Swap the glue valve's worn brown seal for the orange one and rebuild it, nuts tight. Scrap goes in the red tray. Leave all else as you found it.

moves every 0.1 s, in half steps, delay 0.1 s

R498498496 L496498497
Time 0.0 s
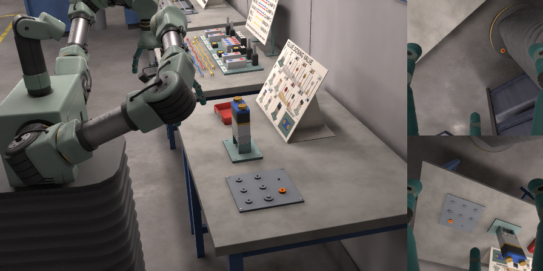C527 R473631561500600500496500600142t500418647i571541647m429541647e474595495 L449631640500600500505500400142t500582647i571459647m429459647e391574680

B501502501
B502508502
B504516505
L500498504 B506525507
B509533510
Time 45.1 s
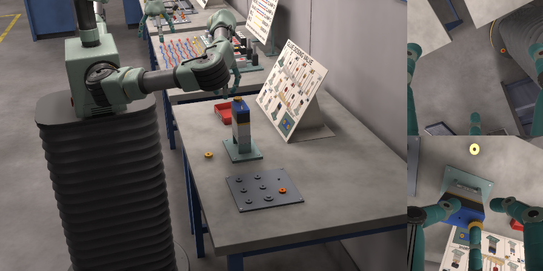C527 R509654645499600500507500600045t500470647i527515647m474515646e496610576 L442631759500600500526500403142t500582647i571459647m429459647e376574786

R548526529501552497500
R527536515501532497500
R509538504501516497500
R502532499
R499520498
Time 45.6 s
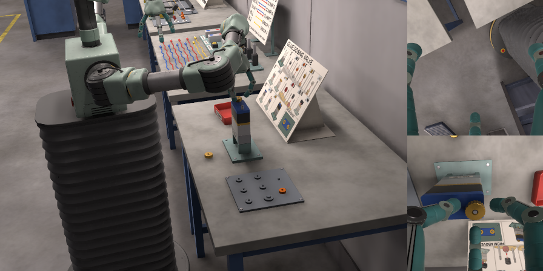C527 R518661650500600500539501592045t500470647i527515647m474515646e500615583 L441631759500600500526500403142t500582647i571459647m429459647e376574786

hold
hold
hold
R496498497500498500500t500504500i496498500m503498500
Rt500511500i490494500m509494500
R498498496500494500500t500507498i492495497m507495498
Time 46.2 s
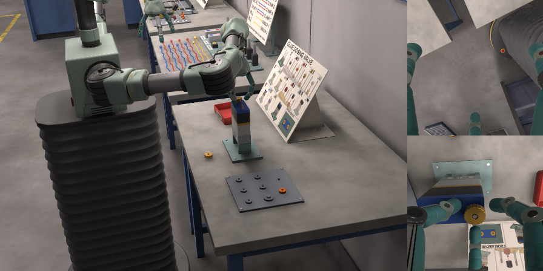C527 R518663650500600500538500592041t500472647i525514647m475514646e500617583 L441631759500600500526500403142t500582647i571459647m429459647e376574786

R499496498500490500500t500502500i498499500m501499500
R499496498500482500500t500502500i498499500m501500500
R499496498500472500500t500511497i487492495m513493495
R496498497500454500500t500520491i476486486m524487487
R499498498502436499500t500523487i472483480m527484482
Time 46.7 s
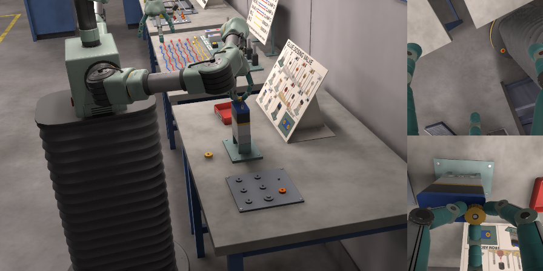C527 R518663650500600499526501596025t500479646i518510646m482510645e500617583 L441631759500600500526500403142t500582647i571459647m429459647e376574786

R499498498502410499500t500517491i479487487m520489488
R499496498500390500500t500515492i482487488m520491489
R498496496500376500500t500513494i483488490m518493491
R499496498500372500500
R499496498500370500500t500514493i483487489m519492490
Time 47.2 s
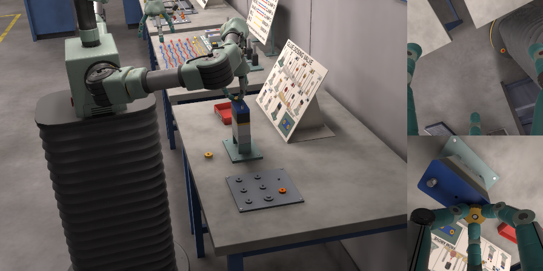C527 R518663650500600500454500589018t500483644i514509644m485507644e499613583 L441631759500600500526500403142t500582647i571459647m429459647e376574786

R499498498500370500500t500517491i479485486m522490487
R498498496500370500500t500520489i476483482m524488484
R498498496500370500500t500521489m526488483
R498498496500370500500
R499498498500370500500i475482482
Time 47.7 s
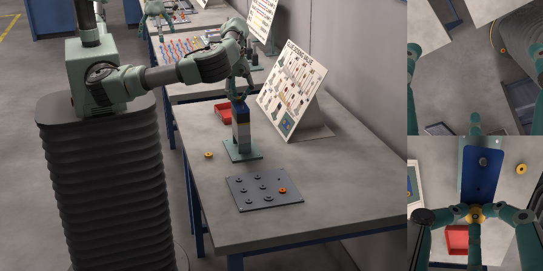C527 R518663650500600500401500512020t500482645i515510645m484508645e498608582 L441631759500600500526500403142t500582647i571459647m429459647e376574786

R498498496500370500500
R498498496500370500500t500520489i476482483m525488484
R498500496500370500500
R499500498500370500500t500520489i477483483m524488485
R499500498501370502500
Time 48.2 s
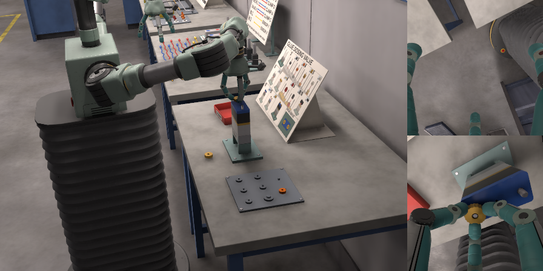C527 R518663650500600500435500424022t500481646i517510646m483509645e497603583 L441631759500600500526500403142t500582647i571459647m429459647e376574786

R499500498501370502500i475483482
R499500498500370500500t500521489i474482482m525487484
R499500498502370499500t500522488i474482481m526487483
R499500498502368499500
R499500498500368500500
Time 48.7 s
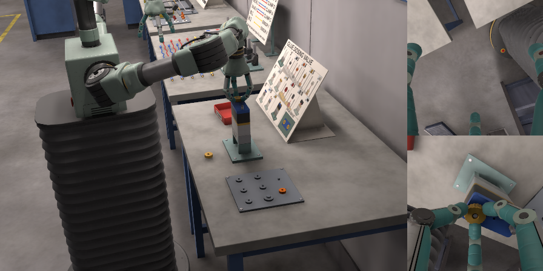C527 R518663650500600500526500403022t500481646i517510646m484509645e496600583 L441631759500600500526500403142t500582647i571459647m429459647e376574786

R499500498500370500500
R499500498500370500500
R499500498500370500500
R499500498500370500500
R499500498500370500500
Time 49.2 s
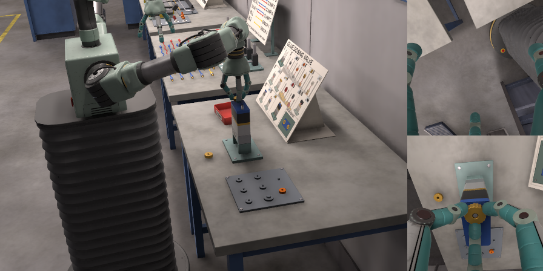C527 R518663650500600500595500468022t500481646i517510646m484509645e495598583 L441631759500600500526500403142t500582647i571459647m429459647e376574786

R499500498500376500500
R499500498500412500500
hold
R497500499
hold
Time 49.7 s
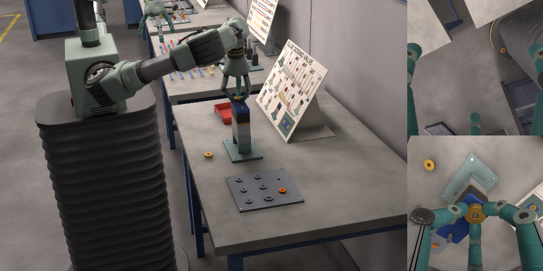C527 R518663650500600500594500535022t500481646i517510646m484509645e494596583 L441631759500600500526500403142t500582647i571459647m429459647e376574786

hold
R497500499500506500500t500511495i486490492m514493493
R497500499500518500500t500499500i499500500m501500500
R497500499500554500500t500499500i501501500m499501500
R497500499500592500500t500498500i502501500m498501500
R497500499500620500500t500497500i503502500m497501500
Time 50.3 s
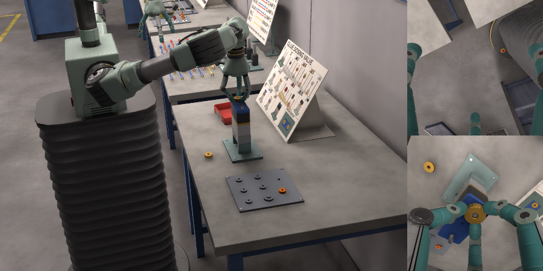C527 R518662650500600500597500525026t500479646i519510646m482510646e494596583 L441631759500600500526500403142t500582647i571459647m429459647e376574786

R499498498500628500500
R499498498500628500500t500498500
R498498496500628500500t500498500i502501500m498501500
R496498497500630500500t500498500
R496498497500630500500i502501500m498502500
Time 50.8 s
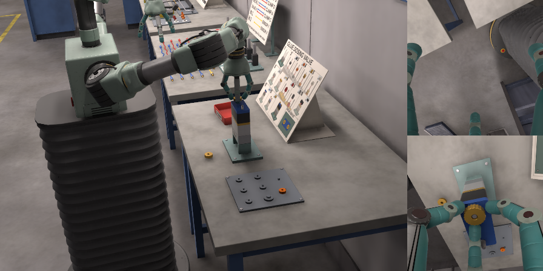C527 R518663650500600500578500438033t500475646i522512646m479512646e495598583 L441631759500600500526500403142t500582647i571459647m429459647e376574786

R497498499500630500500m498501501
R499498498500628500500t500499500
R499498498500628500500
R498498496500628500500
R498498496499630498500
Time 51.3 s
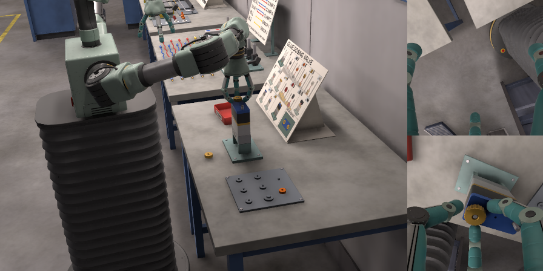C527 R518663650500600500493500400037t500473646i523513646m477513646e496601583 L441631759500600500526500403142t500582647i571459647m429459647e376574786

R498498496499630498500
R497498499500628500500
R497498499500628500500
R497498499500628500500
R499498498499630498500
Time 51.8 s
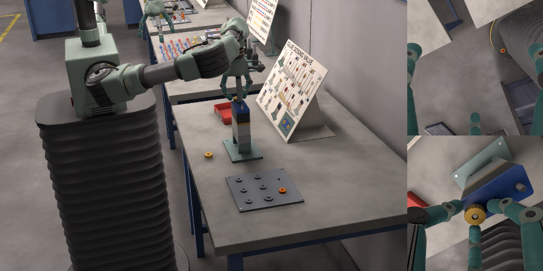C527 R518663650500600500414500450038t500473646i523513646m477513647e497605583 L441631759500600500526500403142t500582647i571459647m429459647e376574786

R499498498500630500500
R498498496500628500500
R498498496500628500500
R497498499500628500500
R497498499500630500500
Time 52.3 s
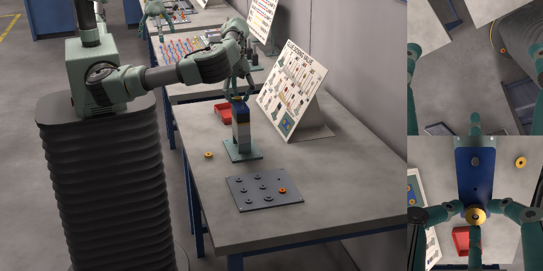C527 R518663650500600500410500543038t500473646i523513646m477513647e498608582 L441631759500600500526500403142t500582647i571459647m429459647e376574786

R497498499500630500500
R499498498500628500500
R498498496500628500500
R498498496500628500500
R498498496500622500500
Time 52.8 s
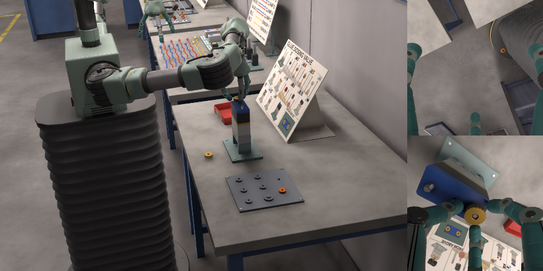C527 R518663650500600500485500599038t500473646i523513646m477513647e499613583 L441631759500600500526500403142t500582647i571459647m429459647e376574786

R497498499500586500500
hold
R497498499
R498498496500502500500
hold
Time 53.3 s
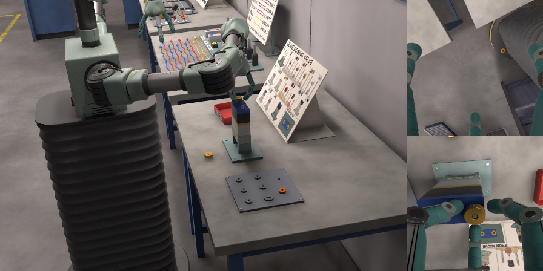C527 R518663650500600500541500591038t500473646i523513646m477513647e500616583 L441631759500600500526500403142t500582647i571459647m429459647e376574786

Rt500503500i497499500m504498500
R499498498t500504500i496498500
R497498499500498500500m504498500
R497498499500492500500t500504500i496498500m504498500
R497498499500484500500t500501500i498499499m503499499
R499498498500470500500t500507497i491495496m510494495
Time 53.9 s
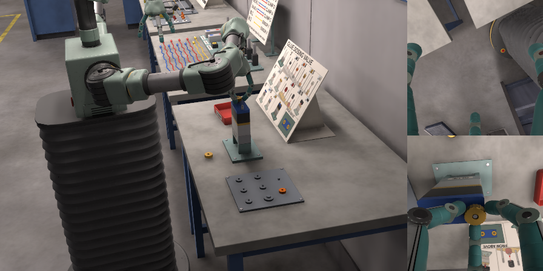C527 R518663650499600500540500592029t500477646i520511646m481511647e500616583 L441631759500600500526500403142t500582647i571459647m429459647e376574786

R499498498500452500500t500512495i484491492m517490491
R498496496500422500500t500512495i485491492
R496496497502394499500m516493492
R498496496502374499500i487491493
R498496496502368499500i487490493
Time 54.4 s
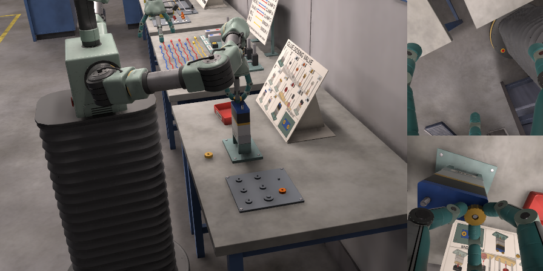C527 R518663650499600500497500600024t500480645i517511645m483509646e499614583 L441631759500600500526500403142t500582647i571459647m429459647e376574786

R499496498500366500500t500512494i485489491m518491490
R499496498500366500500t500514493i482488489m520490488
R499496498500366500500t500516492i480486487m522489487
R498496496500366500500
R498496496502366499500
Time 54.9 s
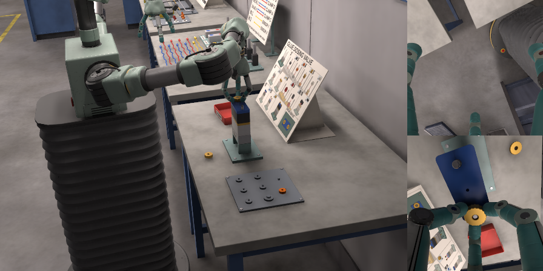C527 R518663650499600500414500552023t500480645i517510645m483509645e498609583 L441631759500600500526500403142t500582647i571459647m429459647e376574786

R498496496502366499500
R498496496502368499500
R499496498500368500500
R499496498500366500500
R499496498500366500500
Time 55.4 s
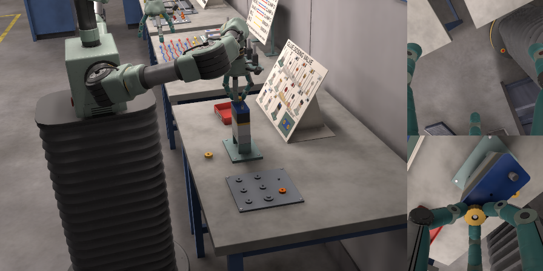C527 R518663650500600500410500456023t500480645i517510645m483509645e497605582 L441631759500600500526500403142t500582647i571459647m429459647e376574786

R499496498502366499500
R499496498502366499500
R499496498500366500500
R499496498500366500500
R499496498500366500500
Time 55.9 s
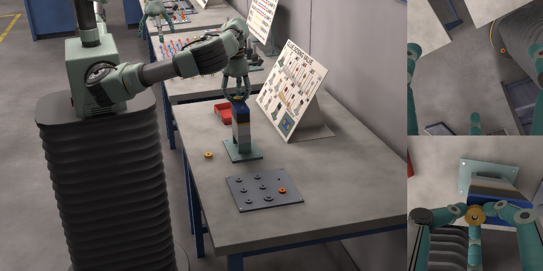C527 R518663650500600500490500401023t500480645i517510645m483509645e496601583 L441631759500600500526500403142t500582647i571459647m429459647e376574786

R499496498502366499500
R499496498502366499500
R499496498500366500500
R499496498500366500500
R497496499500366500500
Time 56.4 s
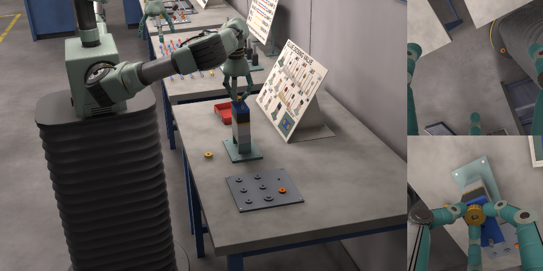C527 R518663650500600500579500438023t500480645i517510645m483509645e495598583 L441631759500600500526500403142t500582647i571459647m429459647e376574786

R497496499500366500500
R497496499500374500500
R497496499500412500500
R497496499500454500500
Rt500513494i484488491m520492490
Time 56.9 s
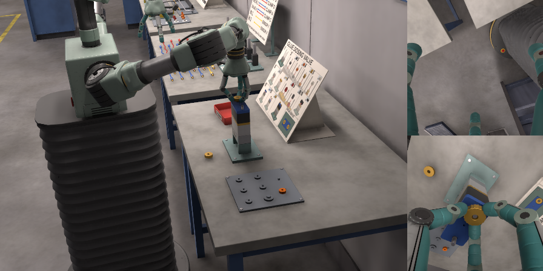C527 R518663650500600500596500527023t500480645i517510645m483509645e494596584 L442631759500600500526500403142t500582647i571459647m429459647e376574786

Rm519492490
hold
R499496498500502500500t500510495i488491493m515493493
R497496499500506500500t500503499i496497498m505498498
R497496499500518500500t500499500i500501500m499500500
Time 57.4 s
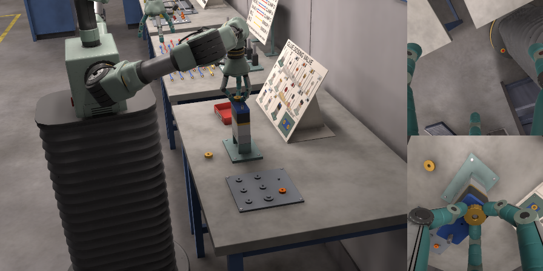C527 R518663650500600500595500532023t500480645i517510645m483510646e494596584 L442631759500600500526500403142t500582647i571459647m429459647e376574786

R496496497500556500500t500498500i501501500m498501500
R496498497500596500500t500497500i502502500m498501500
R498498496500626500500
R499498498500636500500t500499500i501501500m499500500
R499498498502638499500
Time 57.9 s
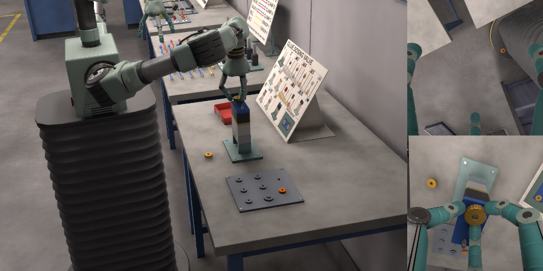C527 R518663650499600500599500486030t500476646i520512646m480511646e495597584 L441631759500600500526500403142t500582647i571459647m429459647e376574786

R498498496500638500500
R498498496500638500500i501500500m498501500
R499498498500638500500t500498500i502501500m498502500
R497498499499638498500t500498501i502501501
R497498499499638498500t500498501i502501501m498501500
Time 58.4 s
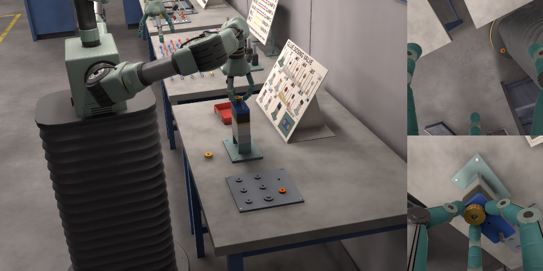C527 R518663650500600500538500407032t500476646i521512646m479512646e496600583 L441631759500600500526500403142t500582647i571459647m429459647e376574786

R496498497500638500500
R498498496500638500500t500499500
R498498496500638500500
R499498498500638500500
R499498498500640500500
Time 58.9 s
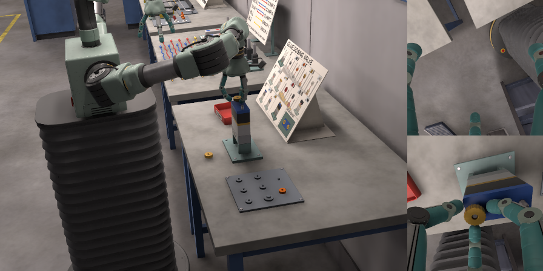C527 R518663650500600500439500421037t500473646i522513647m477513646e496603583 L441631759500600500526500403142t500582647i571459647m429459647e376574786

R499498498500640500500
R498498496500638500500
R497498499500638500500
R496498497500638500500
R497498499500638500500
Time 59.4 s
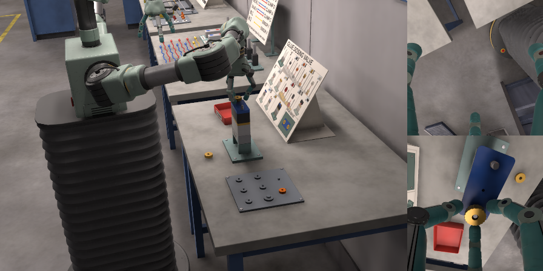C527 R518663650500600500401500513037t500473646i523513647m477513646e498607582 L441631759500600500526500403142t500582647i571459647m429459647e376574786

R499498498500638500500
R497498499500638500500
R499498498500638500500
R499498498500638500500
R498498496500638500500
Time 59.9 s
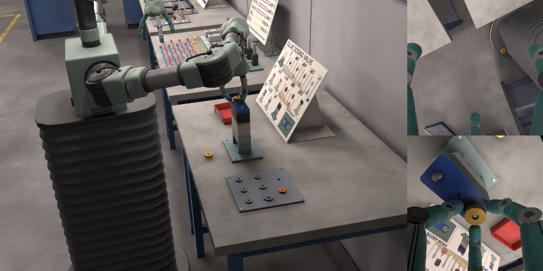C527 R518663650500600500461500592037t500473646i523513647m477513646e499611582 L441631759500600500526500403142t500582647i571459647m429459647e376574786

R496498497500630500500
R497498499500592500500
R497498499
R499498498500514500500
hold
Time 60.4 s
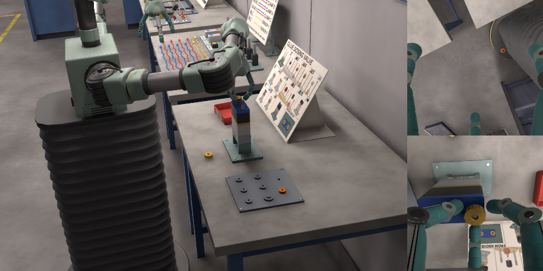C527 R518663650500600500540500592037t500473646i523513647m477513646e500616583 L441631759500600500526500403142t500582647i571459647m429459647e376574786

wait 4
R498498496
hold
hold
hold
Rt500504500i496498500m503499500
R499496498500498500500m504498500
R499496498500492500500t500505500i496498500
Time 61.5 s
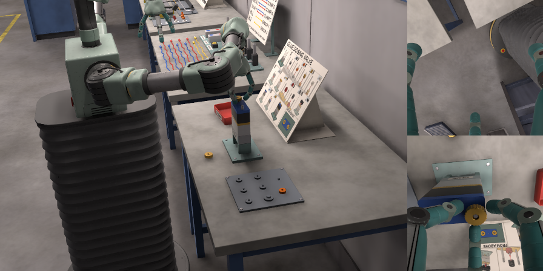C527 R518663650500600500541500591034t500475646i521512647m478513646e500616583 L441631759500600500526500403142t500582647i571459647m429459647e376574786

R499496498500486500500t500504500i497498500m504498500
R496498497500470500500t500502499i496498498m502499499
R496498497500452500500t500506497i489494495m509495496
R498498496500420500500t500507496i489493494m509495495
R498498496500394500500t500508496i488491493m511494494
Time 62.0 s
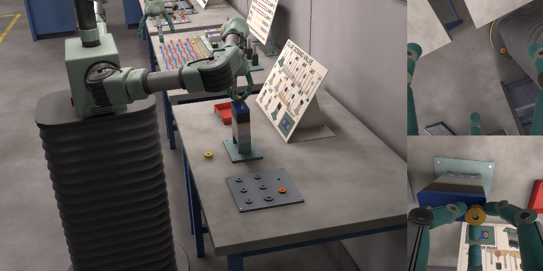C527 R518663650500600500521500598025t500479646i517512646m482510646e500615583 L441631759500600500526500403142t500582647i571459647m429459647e376574786

R498496496500376500500t500509496i487490492m514494493
R498496496500368500500t500511495i485488491m516493492
R498496496500366500500t500513495i483487490m518492491
R498496496500366500500t500515493i481486488m520490489
R499496498502366499500i480485487m521490488
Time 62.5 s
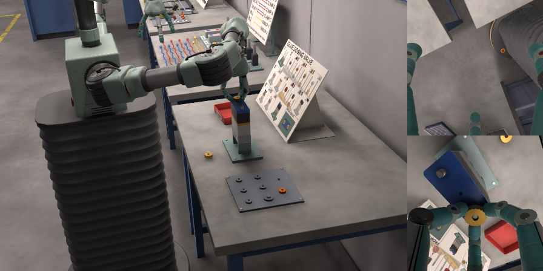C527 R518663650500600499434500575023t500481645i517511646m482509645e498610582 L441631759500600500526500403142t500582647i571459647m429459647e376574786

R498496496500366500500
R498496496500366500500
R498496496500368500500
R498496496501368502500
R498496496500366500500
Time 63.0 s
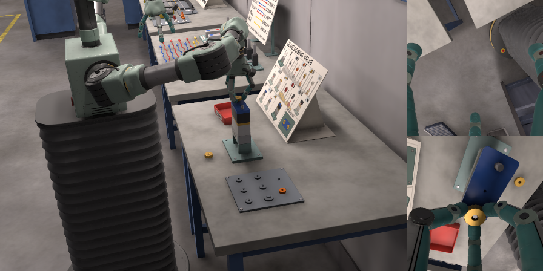C527 R518663650500600500401500484023t500481645i516511645m482509645e497605582 L441631759500600500526500403142t500582647i571459647m429459647e376574786

R498496496500366500500
R498496496500366500500
R498496496500366500500t500516492i482485488m522491488
R498496496500366500500
R498496496500366500500
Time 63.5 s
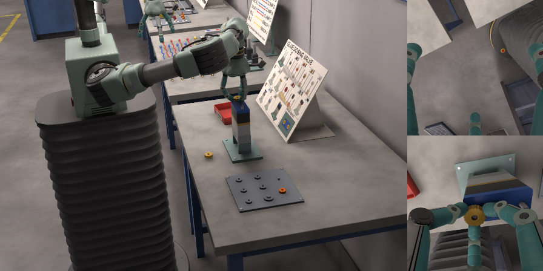C527 R518663650500600500461500408023t500480645i516510645m482509645e496602583 L441631759500600500526500403142t500582647i571459647m429459647e376574786

R498496496500366500500
R498496496501366502500
R498496496501366502500
R499496498500368500500
R499496498500366500500
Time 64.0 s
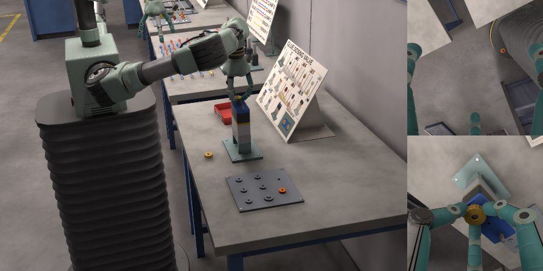C527 R518663650500600500557500418023t500480645i517509646m483509645e495599583 L441631759500600500526500403142t500582647i571459647m429459647e376574786

R498496496500366500500
R498496496500366500500
R498496496500366500500
R499496498500374500500
R498496496500410500500
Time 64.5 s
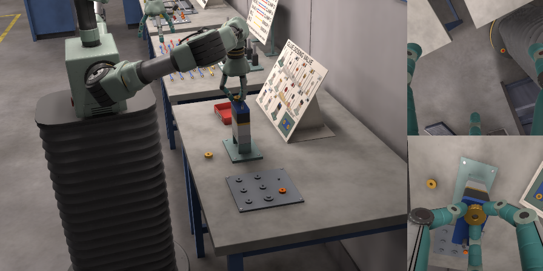C527 R518663650500600500600500504023t500480645i518509646m483510645e494596583 L442631759500600500526500403142t500582647i571459647m429459647e376574786

hold
Rt500511495i486490492m513494494
Rt500510495
hold
Rt500508496i489492494m510495495
R498496496500506500500t500503499i496497499m503498499
R498496496500518500500t500499500i501500500m499500500
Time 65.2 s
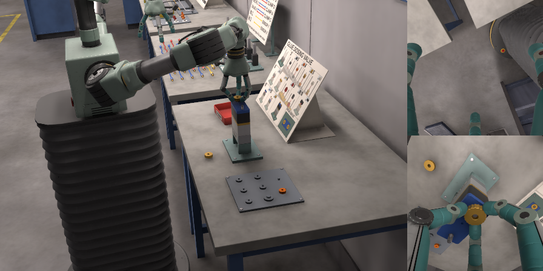C527 R518663650500600500595500532024t500480645i518510646m483510645e494596584 L441631759500600500526500403142t500582647i571459647m429459647e376574786

R498496496500556500500t500498500i502501500m498501500
R499498498500596500500t500497500i502502500m497502500
R497498499500626500500
R497498499502636499500
R499498498502638499500t500498500i502501499m498501500
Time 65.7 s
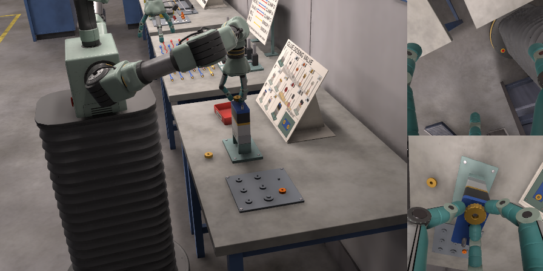C527 R518662650499600500599500485031t500476646i521512646m480512645e495597584 L441631759500600500526500403142t500582647i571459647m429459647e376574786

R498498496500638500500t500498501i502501500m498501501
R498498496500638500500t500498501m498501501
R497498499500638500500i501501501m498501501
R497498499500638500500t500499500
R497498499500638500500
